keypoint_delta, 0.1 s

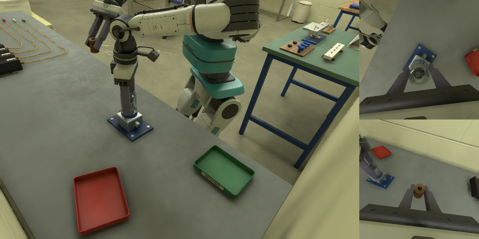R -302 368 849, -34 69 -64, -88 0 47, 32. L -129 473 619, 0 100 0, -3 0 -100, 66. Base. Camera 1417, 6 64 76, 100 -10 0

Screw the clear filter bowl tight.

R500500500496500502504500498 L499500500536500508463500494 B500500500
